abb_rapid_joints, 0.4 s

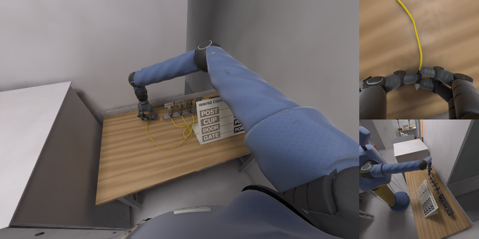R joints 90 8 -116 74 -66 6 92, 852 41 12, 0 -1 -100, 41 91 -1, 5, tips 0 -15 158, 15 12 159, -15 13 160. Torso joints 804. Base. Head -15 48. Camera 136 -23 767, 64 -17 -75, -26 -97 0
MoveAbsJ [90.3,8.5,-115.7,74.2,-65.6,6.4,91.6], vmax, fine, tool0;
g_MoveTo 4.6;
Set_thumb [0.0,-15.0,157.7];
Set_index [15.2,11.6,159.3];
Set_middle [-15.2,12.6,160.0];
Set_torso [803.8];
Set_base [0.0,0.0,0.0];
Set_head [-15.0,48.1];

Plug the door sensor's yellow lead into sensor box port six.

MoveAbsJ [93.6,11.4,-114.0,81.0,-66.8,5.0,92.6], vmax, fine, tool0;
g_MoveTo 0.0;
Set_thumb [0.0,-7.3,153.6];
Set_index [15.2,6.2,156.5];
Set_middle [-15.2,5.5,156.4];
Set_torso [805.1];
